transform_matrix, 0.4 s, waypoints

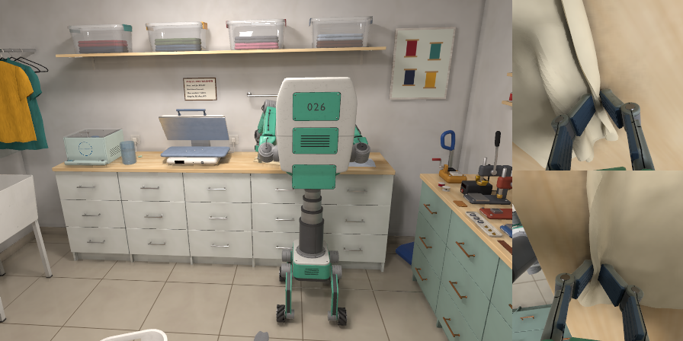R 412 80 11, 0 0 -100, 93 -38 0, 10. L 518 377 11, 0 0 -100, -89 46 0, 10. Base. Camera -2179 122 827, 94 10 -31, 10 -99 -2
right matrix: 0.376 0.927 0.000 0.412 0.927 -0.376 0.002 0.080 0.002 -0.001 -1.000 0.011; gripper: 0.010
left matrix: -0.464 -0.886 -0.003 0.518 -0.886 0.464 0.000 0.377 0.001 0.002 -1.000 0.011; gripper: 0.010
base: 0.000 0.000 0.000

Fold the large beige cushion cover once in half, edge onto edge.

right matrix: 0.378 0.926 -0.001 0.420 0.926 -0.378 0.002 0.077 0.001 -0.002 -1.000 0.008; gripper: 0.006
left matrix: -0.465 -0.885 -0.004 0.525 -0.885 0.465 0.000 0.373 0.002 0.003 -1.000 0.008; gripper: 0.006
